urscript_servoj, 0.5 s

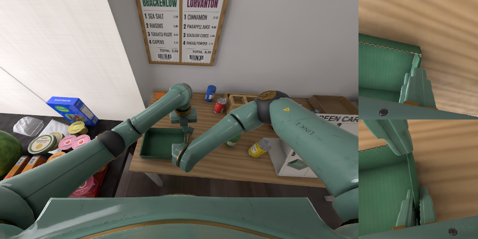R joints 78 7 -125 111 60 -102 158, 372 -31 26, 57 -4 -82, -2 -100 4, 7. L joints 49 0 -54 82 94 -133 107, 427 -30 86, -11 -11 -99, -1 -99 11, 0. Torso joints 382. Base. Head 0 54. Camera 124 0 589, 58 0 -81, 0 -100 0
servoj([1.3679, 0.1252, -2.1882, 1.9457, 1.0544, -1.7878, 2.7558]) # right
rq_move(239) # right
servoj([0.8559, 0.0087, -0.9473, 1.4280, 1.6413, -2.3127, 1.8725]) # left
rq_move(255) # left
set_torso([0.382])
set_base([0.000, 0.000, 0.0000])
set_head([-0.0009, 0.9478])

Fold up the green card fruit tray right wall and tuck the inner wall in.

servoj([1.3679, 0.1248, -2.1884, 1.9433, 1.0558, -1.7868, 2.7534]) # right
rq_move(236) # right
servoj([0.8362, 0.0123, -0.9468, 1.4301, 1.6074, -2.2877, 1.8474]) # left
set_base([0.000, 0.000, -0.0001])
